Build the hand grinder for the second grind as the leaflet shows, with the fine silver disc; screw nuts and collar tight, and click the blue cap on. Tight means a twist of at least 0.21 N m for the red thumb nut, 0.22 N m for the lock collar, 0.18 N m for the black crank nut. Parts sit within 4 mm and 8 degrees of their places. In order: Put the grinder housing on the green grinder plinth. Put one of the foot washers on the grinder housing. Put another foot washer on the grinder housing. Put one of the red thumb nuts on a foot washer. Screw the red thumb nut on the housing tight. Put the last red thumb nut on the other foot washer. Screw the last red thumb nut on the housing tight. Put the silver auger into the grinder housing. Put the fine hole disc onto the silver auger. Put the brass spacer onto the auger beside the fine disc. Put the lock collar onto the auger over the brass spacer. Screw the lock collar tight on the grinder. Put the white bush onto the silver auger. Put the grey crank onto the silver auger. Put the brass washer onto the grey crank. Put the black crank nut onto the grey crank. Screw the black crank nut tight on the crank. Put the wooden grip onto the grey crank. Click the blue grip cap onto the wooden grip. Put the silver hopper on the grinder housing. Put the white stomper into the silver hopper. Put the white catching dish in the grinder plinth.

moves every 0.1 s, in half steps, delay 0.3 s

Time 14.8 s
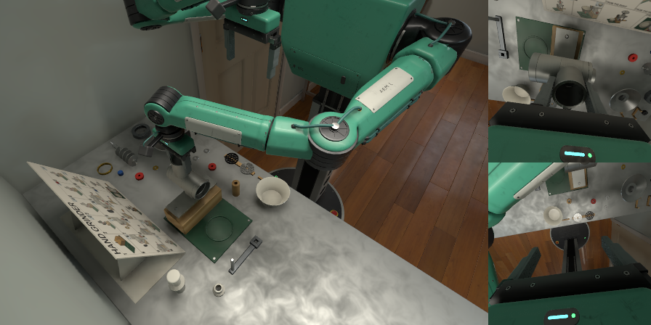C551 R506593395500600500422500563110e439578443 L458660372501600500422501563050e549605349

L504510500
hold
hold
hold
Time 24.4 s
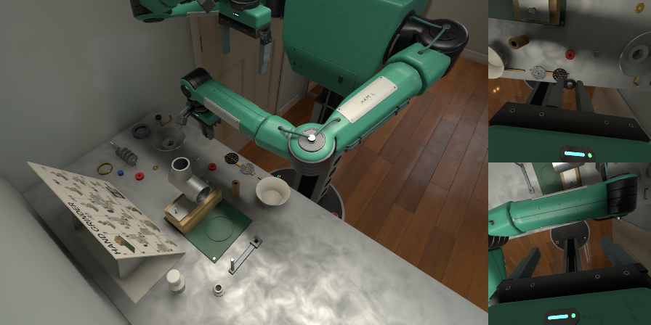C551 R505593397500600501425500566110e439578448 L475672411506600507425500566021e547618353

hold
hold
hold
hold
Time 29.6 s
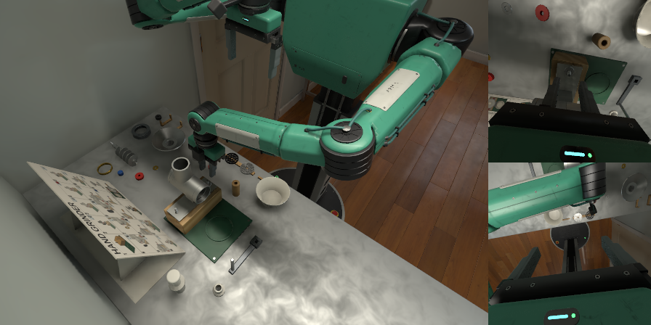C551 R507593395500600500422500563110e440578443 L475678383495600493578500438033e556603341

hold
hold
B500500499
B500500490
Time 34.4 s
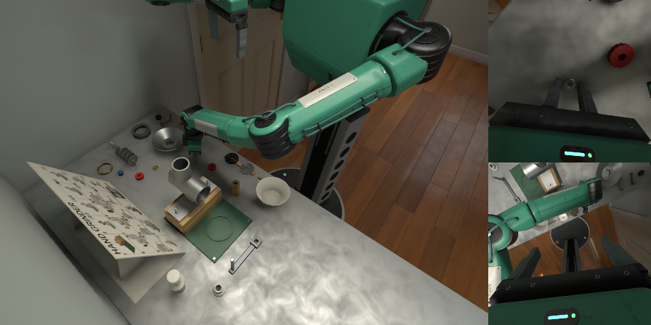C551 R492593418500600500441500581110e439578482 L456717428491600499511500401022e522624371

hold
L502478500500496500500
L502452498502488500500
L497430488504454500500
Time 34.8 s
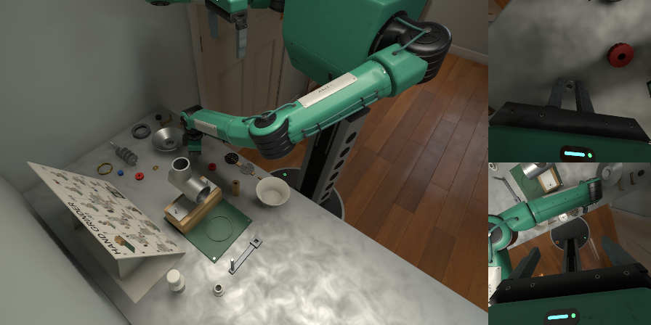C551 R492593418500600500441500581110e439578482 L456717428492600499511500401021e522624371

L494422475508420499500
L492416461510404497500
L493414453511400495500
L487414445509400495500
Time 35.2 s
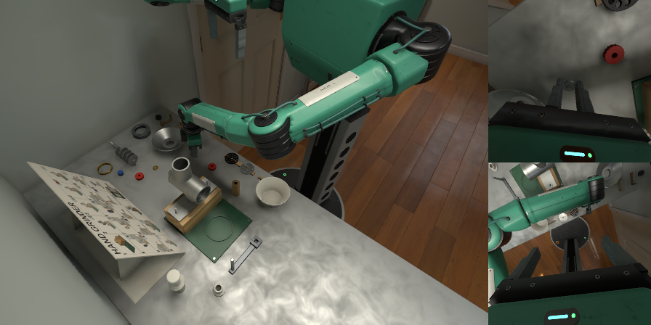C551 R491593418500600500441500581110e439578482 L455704425492600499543503410021e522618365

L486414442507400495500
L484416438507400495500
L482420434507400495500
L483428432505400494500
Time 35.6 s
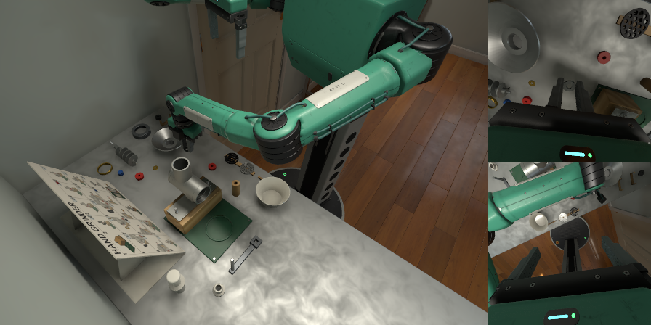C551 R492593418500600500441500581110e439578482 L452686414495600501593505463021e525610356

L485432430505400494500
L487440430503400494500
L487448428503400494500
L491456429503400492500
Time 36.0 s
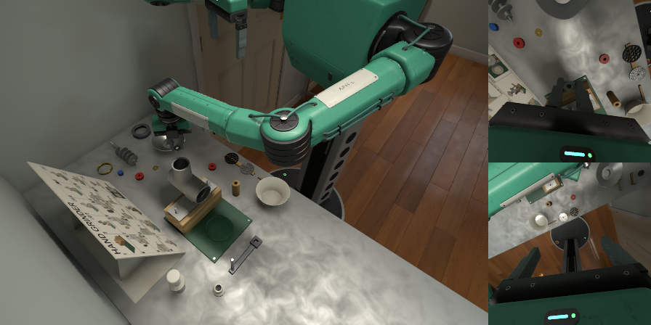C551 R492593418500600500441500581110e439578482 L447670400498600503593501537021e528604349

L493464429503402492500
L493470429501400492500
L495478429499400492500
L499488430499400492500
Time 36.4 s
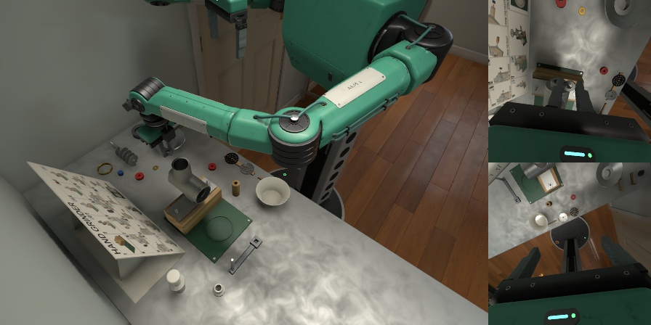C551 R492593418500600500441500581110e439578482 L445661384501600505543495590021e530600345

L501496430499400492500
L505512432497402492500
L508528435497406490500
L518558437497426492500
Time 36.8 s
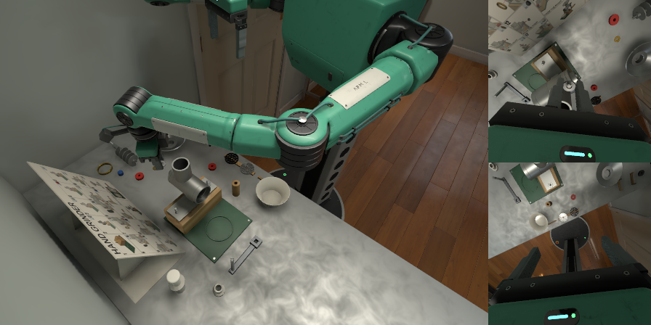C551 R492593418500600500441500581110e439578482 L443658369503600506470495595021e532598342

L525584446498452496500
L533600467498476500500
L538602486
L530578503500500500500
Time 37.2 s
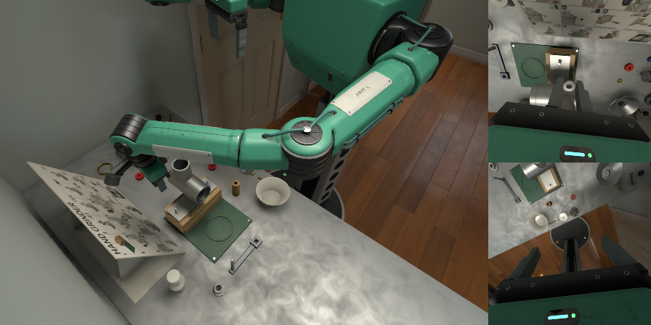C551 R492593418500600500441500581110e439578482 L446670355505600507424499565021e536604339

L519548510
L509520511e501522508
L506506505
hold
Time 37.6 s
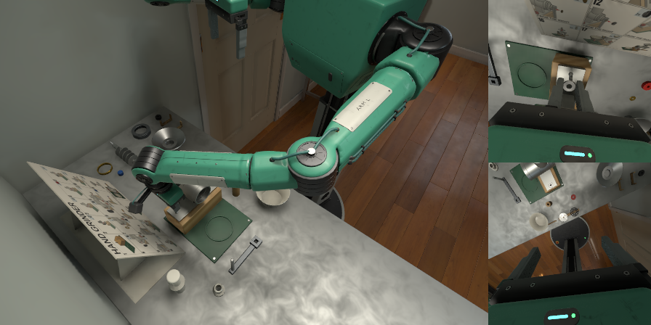C551 R492593418500600500441500581110e439578482 L452687354505600507422500562021e540613337

hold
L498508500
L492518497
L494524497498500502500
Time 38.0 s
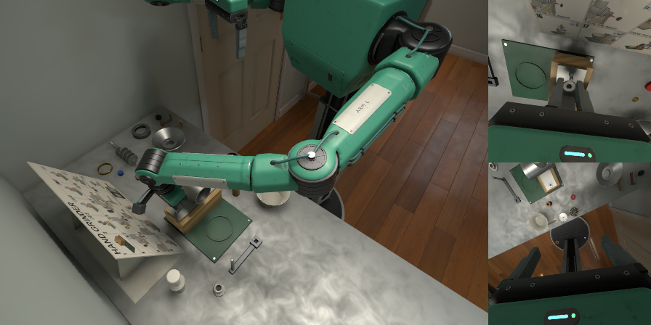C551 R492593418500600500441500581110e439578482 L452688354505600507422500563021e540615337

L498522498
L502514500
hold
hold
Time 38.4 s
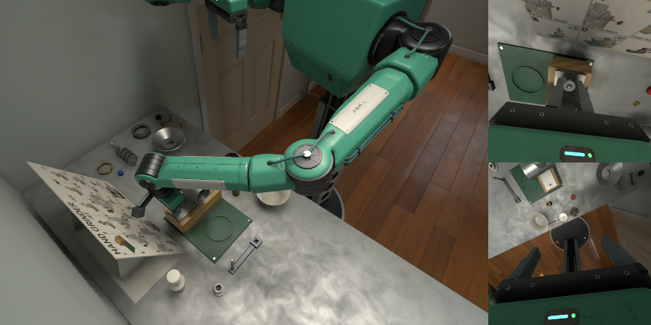C551 R492593418500600500441500581110e439578482 L451693354505600506422500563021e539617340

hold
L502506500
L502514500500500500514
L504512498500500500512
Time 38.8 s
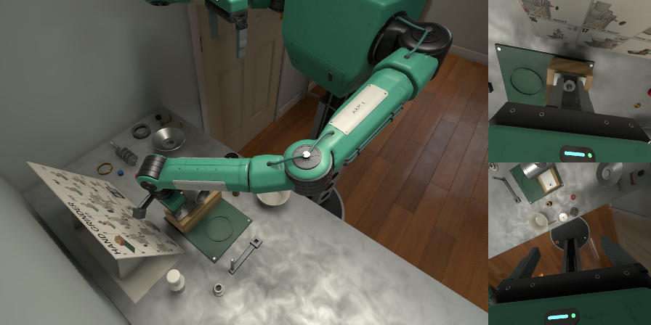C551 R492593418500600500441500581110e439578482 L451694354505600506422500563021e539617340

L504504500
hold
hold
hold
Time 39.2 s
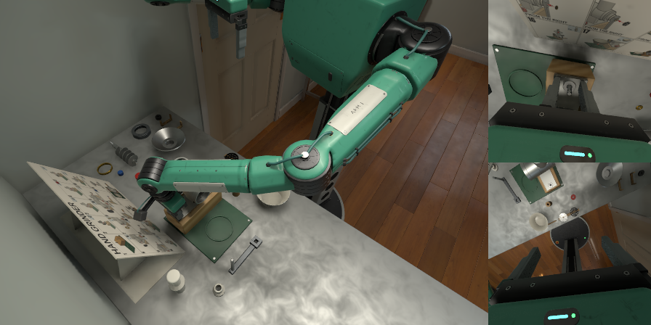C551 R492593418500600500441500581110e439578482 L451696354505600506422500563033e539618341

R482524496e496498524 L500472498
R459552492500500500489e491490551 L497446494
R435574488500506504500e492474565 L497430486
R419588486497512508487e493474568 L506428478
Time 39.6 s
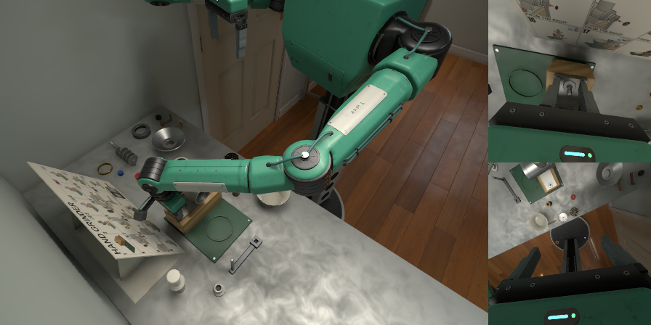C551 R490595417500600501441500581110e438577484 L451695353505600506422500563033e539617340

R411596485497516512500e495500548 L533430451500508504500
R411600485497518514491e493534533 L561436430499516510500
R413602483497520514500e494548520 L584448420498528518500
R415598484497520514492 L596454427496538524500
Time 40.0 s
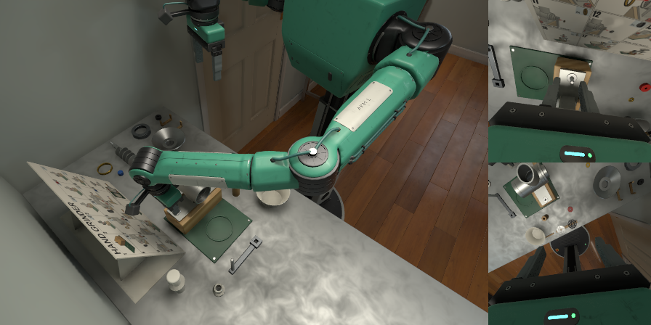C551 R473613414495600500447498585089e437574496 L453680348503600506423499564033e543610333

R415596486495518514500 L604460440491544525500
R413596487495518514491 L610462448489544525500
R413598487495520514500 L615466455488544525500
R411602485493520513492 L619468459486542523500
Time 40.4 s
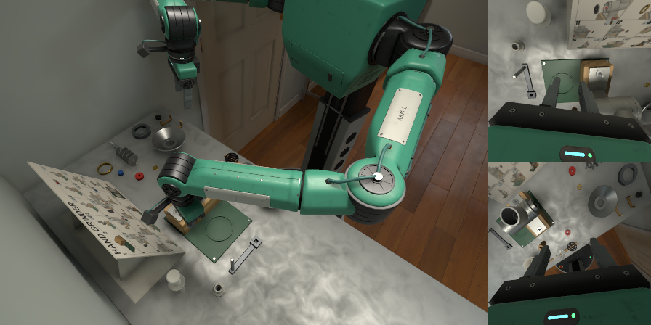C551 R454635411486599499460495591072e435584501 L472670332488599503443491582033e570605314

R413604485493518513500 L622470464484540523500
R413606485493518513493 L624472470484540523500
R415604486493518513500 L625472478482538520500
R417606486493516513500 L626470488482534518500
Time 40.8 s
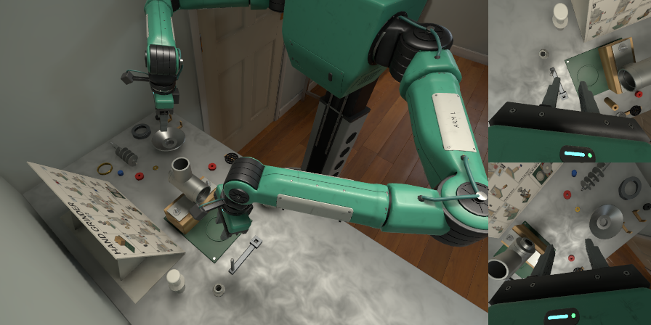C551 R437655408478598498472496596055e435592501 L494663324473596498469493595033e595602307

R419604486493514511500 L625472498485528515500
R427604487493512509500 L616474505489520511500
R437604488495508508500 L595482511493512505500
R451602491 L571488517
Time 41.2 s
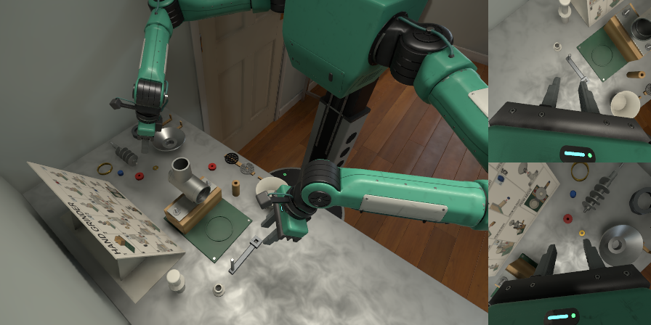C551 R416680404469595497485498599048e437605497 L524657320457590495498505600033e640596310

R468584495 L537494512
R488558497498500500500
R500530498
hold
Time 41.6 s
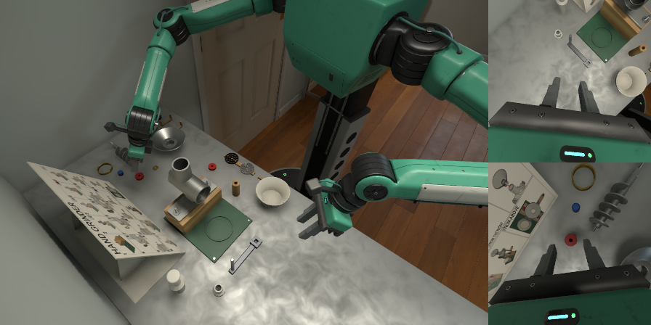C551 R405701402466594497489499599048e441616490 L540654322454589494503508600033e657591317

hold
hold
L502498504
hold
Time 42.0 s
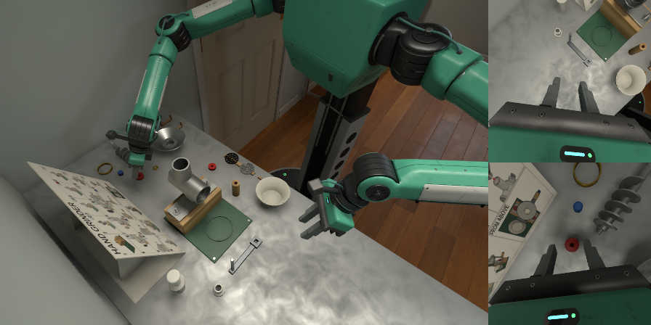C551 R405705402466594497489500599048e441618489 L540654322454589495503508600033e657591317

hold
R500498504
hold
hold
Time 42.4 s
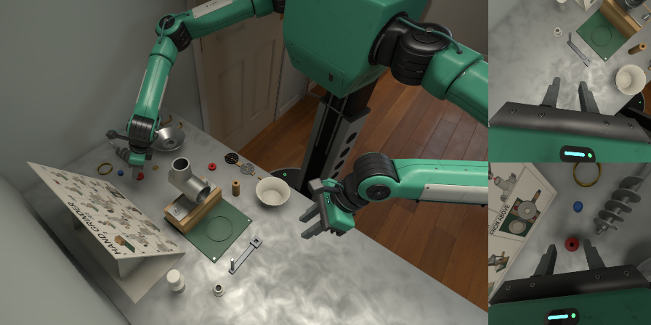C551 R405705402466594497489500599048e441618489 L540654322454589495503508600033e657591317

hold
R500514504
R499530506
R501540508
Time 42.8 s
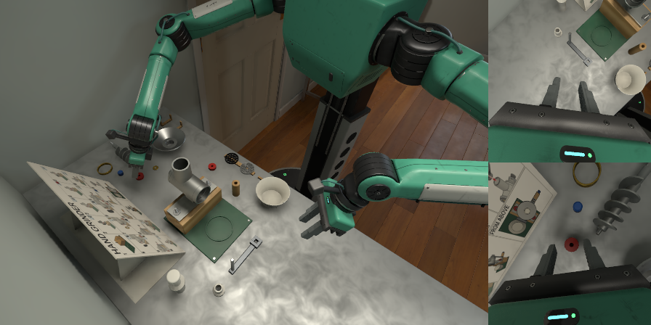C551 R405705402466594497489500599048e441618489 L540654322454589495503508600033e657591317

R502538504
R502532504
R502526504
R500514504
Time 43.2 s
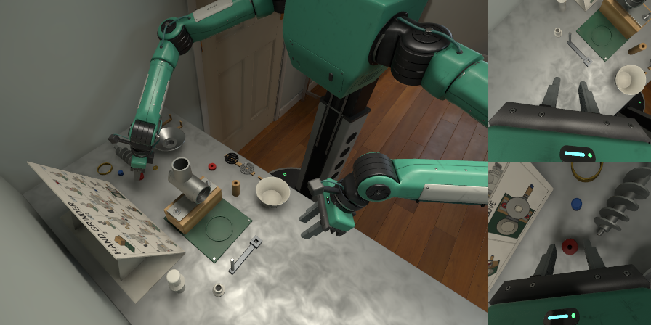C551 R405713402466594497489500599048e443622487 L540654322454589495503508600033e657591317

hold
hold
R502498502500500500460
R502498502500500500460
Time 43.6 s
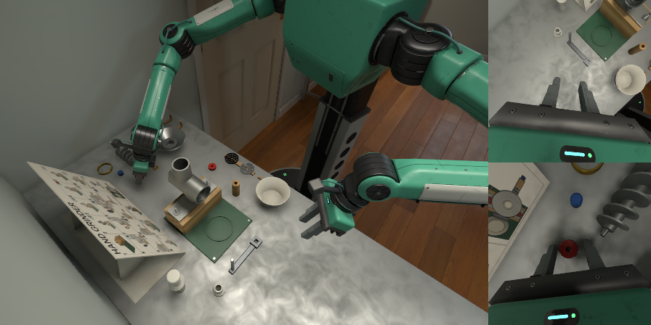C551 R405717403466594497489500599048e444624486 L540654322454589495503508600033e657591317

R502498502500500500462
hold
hold
hold
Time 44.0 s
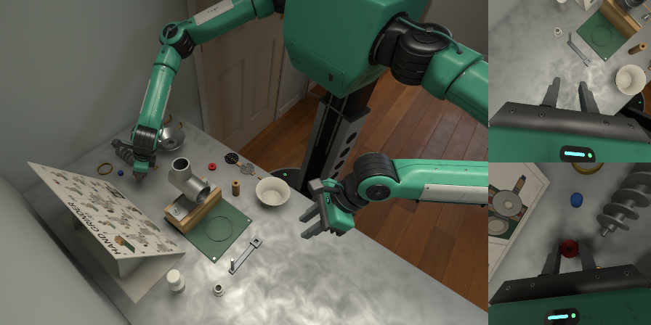C551 R405717403466594497489500599031e444624486 L540654322454589495503508600033e657591317

R500470504
R500438504
R500402504
R501382506
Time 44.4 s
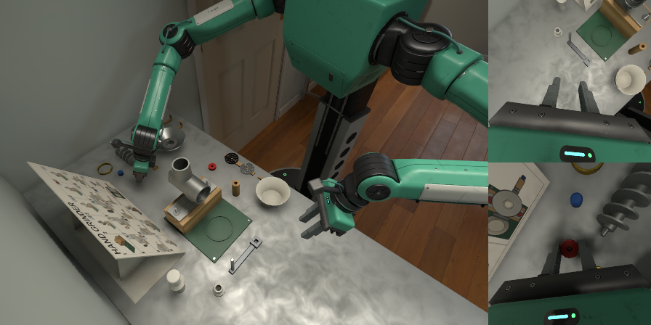C551 R405715403466594497489499599031e443623487 L540654322454589495503508600033e657591317

R502368504
R502368502
R502388500
R500416502
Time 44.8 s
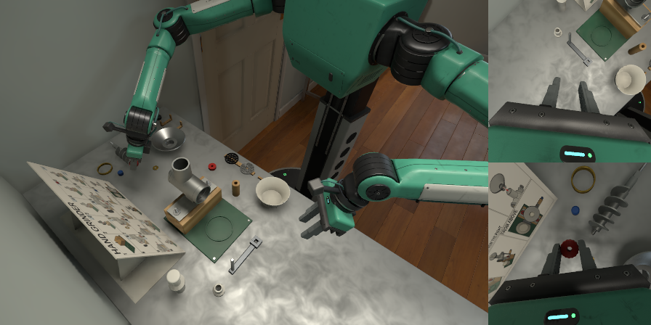C551 R405691403466594496489500599031e439611493 L540654322454589495503508600033e657591317

R500456502
hold
R500496502
hold
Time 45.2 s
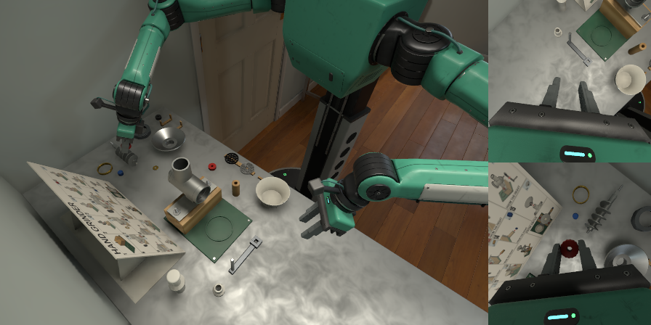C551 R405673403466594497489500599031e437602496 L540654322454589495503508600033e657591317

hold
hold
B500500504
B500500518
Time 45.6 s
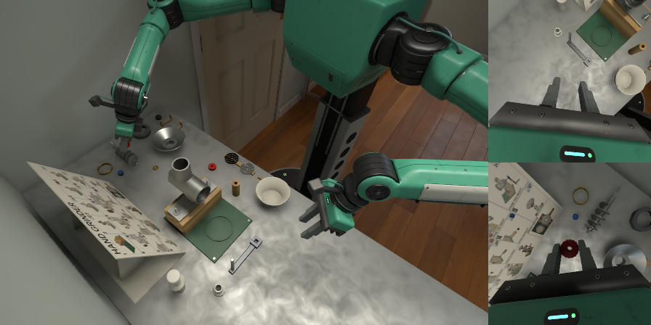C551 R405673403466594497489499599031e437602495 L540654322454589495503508600033e657591317

B500499536
B500499550
B501500558
B501500559
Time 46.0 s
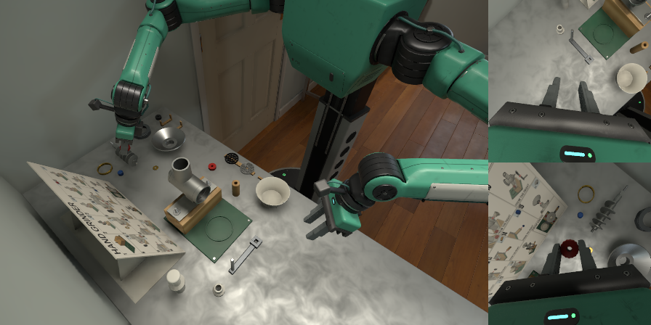C551 R408673393467594495484500599031e435602487 L547654320455589492498508600033e665591321

B500499553
B500499540
R497498508498500500500 B500500523
hold
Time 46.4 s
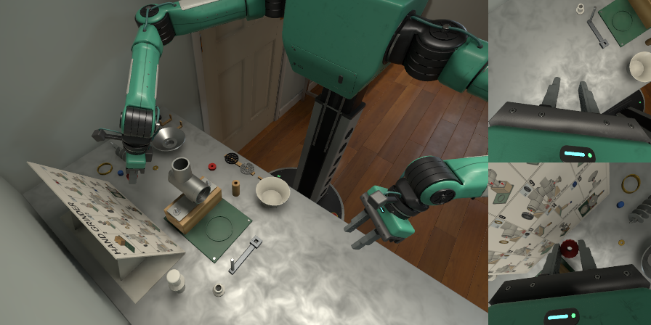C551 R423673364468594490467499595031e433602462 L573654315456589485481508598033e688591336

hold
R500500502
hold
hold
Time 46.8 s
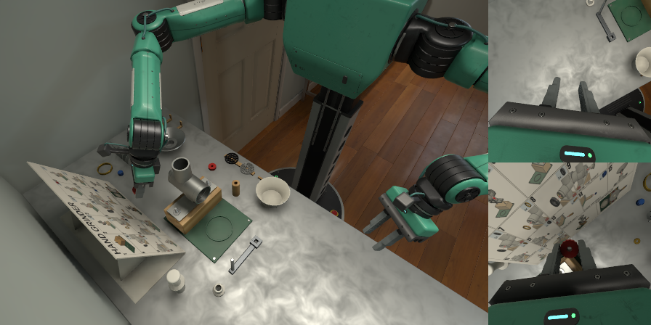C551 R427673358468594488464500593031e434602456 L578654315457589483477508597033e693591341

hold
hold
R500498504498504498500
R504494502495528491500
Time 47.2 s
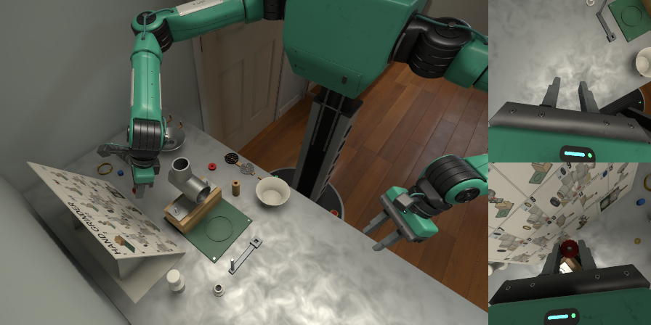C551 R427673358468594488464500593031e434602456 L578654315457589483477508597033e693591341

R510490503492556483500
R516488502492574479500
R524486498492582477500
R528488497494586479500
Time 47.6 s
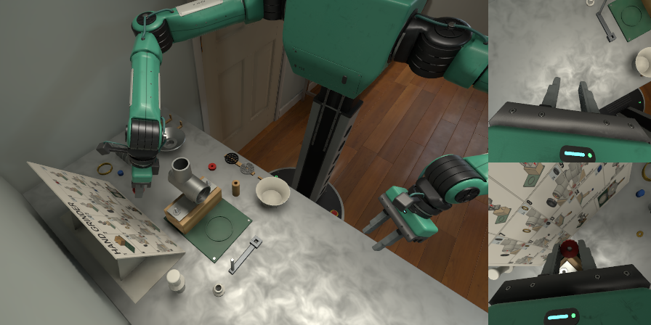C551 R428672358472596491484505599031e434603455 L578654315457589483477508597033e693591341

R530490497498588480500
R530494497502588482500
R533500495503588486500
R535508495505588488500
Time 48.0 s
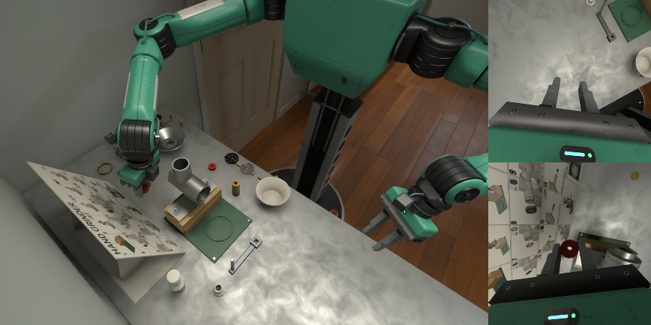C551 R434670357485599501547506588031e437605450 L578654315457589483477508597033e693591341

R537514494509588491500
R535520493513588491500
R535526495515588493500
R532534497516588498500
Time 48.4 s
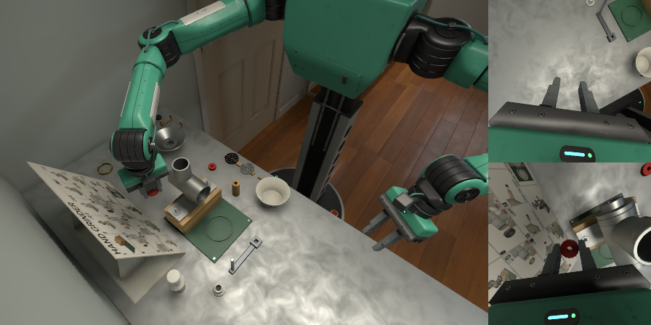C551 R441671355499599511591497541031e441609443 L578654315457589483477508597033e693591341

R530540497520586500500
R526544501524584500500
R522542504524578502500
R515536510516554502500
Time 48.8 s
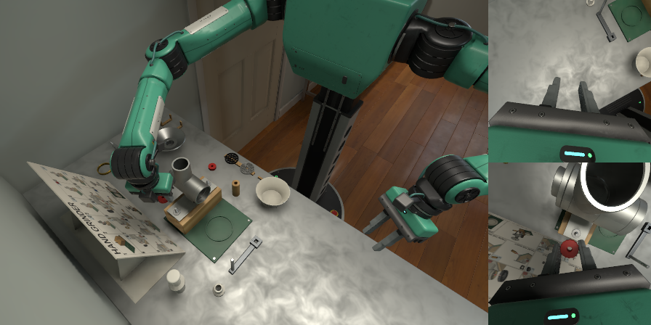C551 R448679354512597521597493476031e448614435 L578654315457589483477508597033e693591341

R511528515508526501500
R505514513504510500500
hold
hold
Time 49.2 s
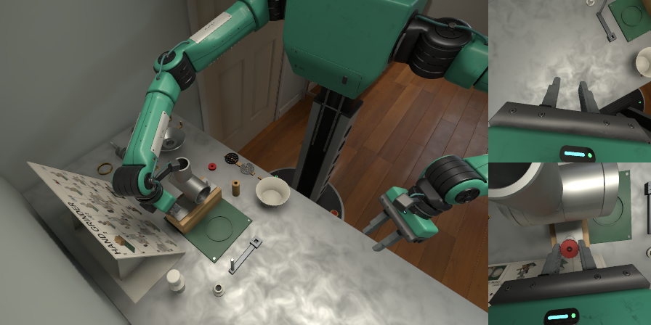C551 R452687355521594526579499438031e452619432 L578654315457589483477508597033e693591341

hold
hold
R500506504
R502514504498500500500
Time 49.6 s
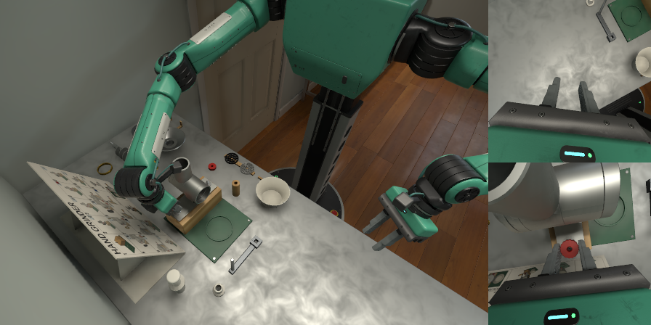C551 R452688355522594527578500437031e452620432 L578654315457589483477508597033e693591341

R502518502
R502516502
R502516502
R500514502
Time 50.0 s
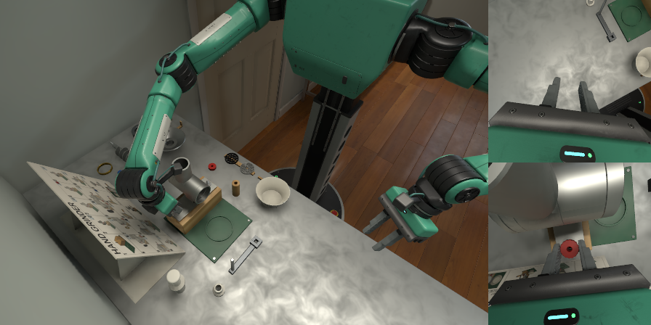C551 R452691355522594526578499437031e453621432 L578654315457589483477508597033e693591341

R500508502
hold
hold
R500498502509542513500
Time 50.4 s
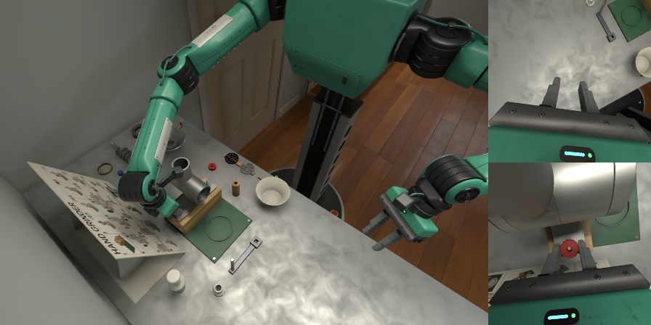C551 R452694355522594526578500437031e454622431 L578654315457589483477508597033e693591341

R500498502518582524500
R500496502521598528500
R502496502525598529500
R502496502525600529500
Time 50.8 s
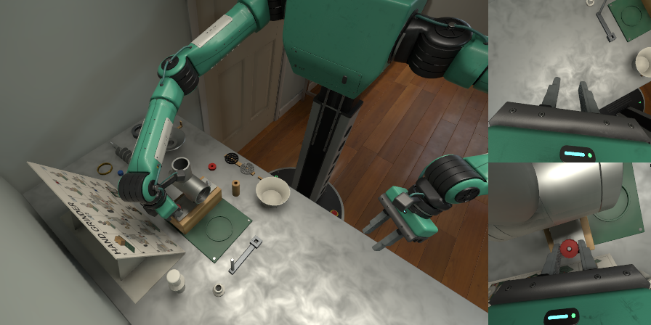C551 R452694355522594525563506423031e454622432 L578654315457589483477508597033e693591341

R502496502525600529500
R502496502525600529500
R502498502526602527500
R500498502524602526500
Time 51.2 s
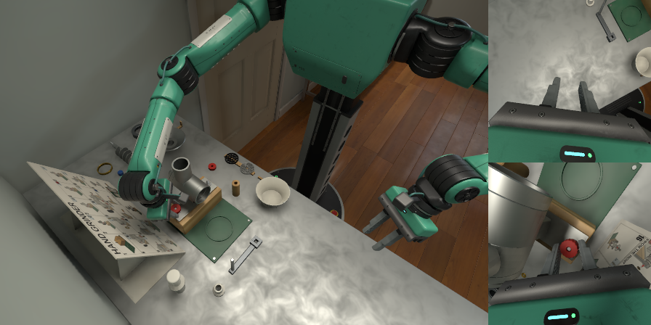C551 R452694355521594525484529405032e453623432 L578654315457589483477508597033e693591341

R502498502524600526500
R502498502523600528500
R502498502522592526500
R502498502512558517500
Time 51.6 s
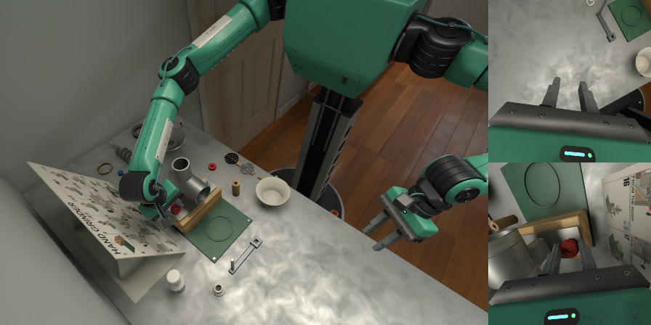C551 R452694356521594526420532449031e454624432 L578654315457589483477508597033e693591341

R502498502503522506500
hold
hold
R502498502500500500516
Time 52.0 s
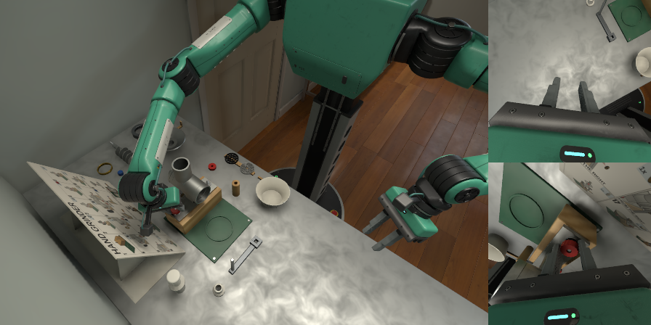C551 R452694355522594526403525491031e454624432 L578654315457589483477508597033e693591341

hold
hold
hold
R498498504494478495500
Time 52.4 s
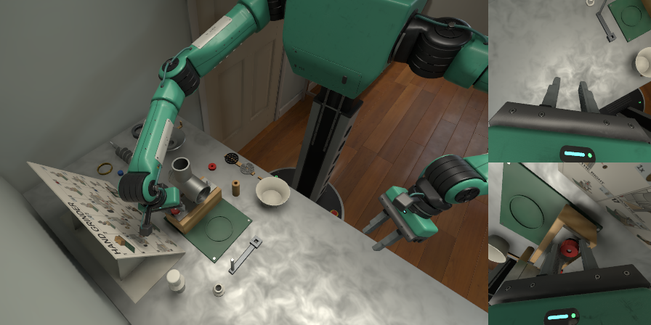C551 R453694355522594526403525492047e455624432 L578654315457589483477508597033e693591341

R498498504485440485500
R500498504480412476500
R500498504478404474500
R500496504476402474500
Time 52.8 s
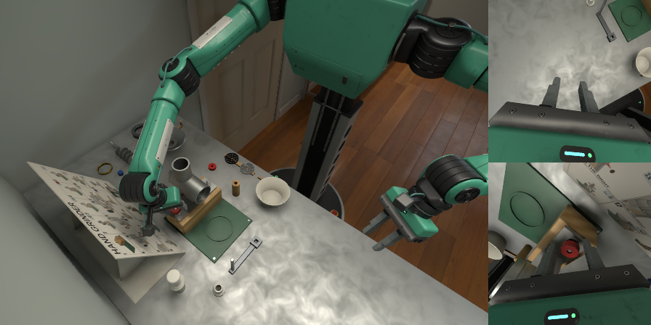C551 R452694355521594526409529471047e454624432 L578654315457589483477508597033e693591341

R500498504477402472500
R500498504477402472500
R500498504478404474500
R500498504478404474500
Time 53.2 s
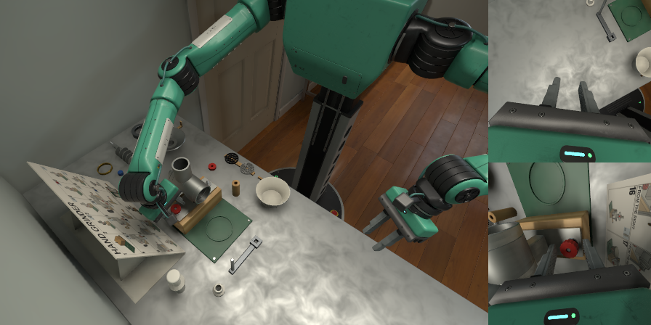C551 R452694355521594526450533420047e454623432 L578654315457589483477508597033e693591341

R502498502476402474500
R502498502476402474500
R500498504476402474500
R500498504476404474500
